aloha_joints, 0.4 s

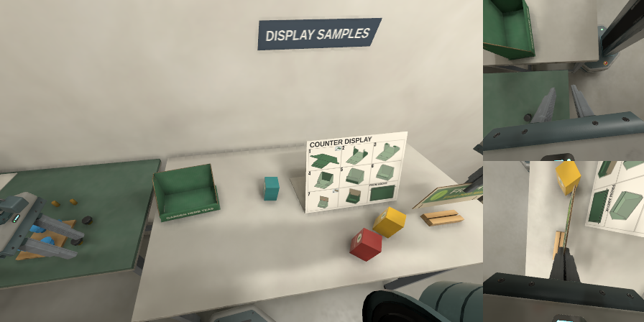R joints 107 98 -106 76 86 -91 -109, 341 -830 196, -2 -1 -100, 100 -5 -1, 2. L joints 76 86 -82 129 96 -75 -46, 405 390 182, 1 -26 -97, -100 -4 0, 40. Torso joints 806. Base. Head -11 45. Camera 132 -17 684, 70 -14 -70, -20 -98 0
[1.325, 1.495, -1.434, 2.249, 1.676, -1.311, -0.808, 0.31, 1.871, 1.714, -1.847, 1.319, 1.507, -1.589, -1.907, 0.02, 0.806, 0.000, 0.000, 0.000, -0.200, 0.780]

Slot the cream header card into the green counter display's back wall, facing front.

[1.324, 1.496, -1.434, 2.249, 1.676, -1.310, -0.808, 0.31, 1.909, 1.702, -1.679, 1.545, 1.511, -1.816, -1.679, 0.02, 0.806, 0.000, 0.000, 0.000, -0.198, 0.779]
